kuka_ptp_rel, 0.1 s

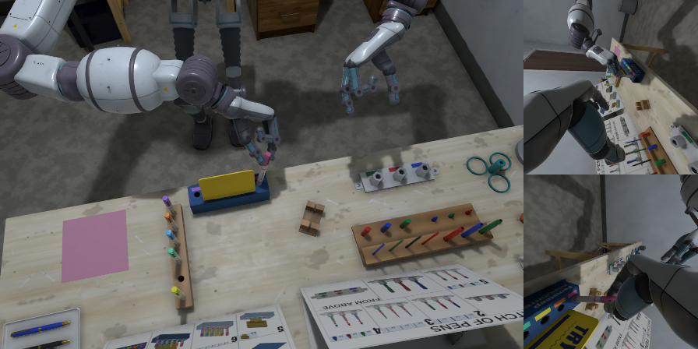R joints 108 23 -84 110 62 -46 -50, 681 224 160, 71 28 -64, -50 85 -18, 0, tips 21 44 153, 24 72 154, 9 56 78. L joints -13 74 57 127 93 -48 -69, 603 471 273, 74 21 -64, -27 96 0, 61, tips 21 -2 153, 21 -114 154, 8 -54 93. Torso joints 399. Base. Camera 1138 203 987, -44 1 -90, 1 100 1

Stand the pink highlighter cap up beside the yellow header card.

R: PTP_REL {A1 -1.04, A2 0.73, A3 0.40, A4 -0.95, A5 2.74, A6 1.84, A7 -1.90}
L: PTP_REL {A1 0.00, A2 -0.06, A3 0.01, A4 -0.04, A5 0.07, A6 -0.01, A7 -0.11}
L: GRIP(61.7)
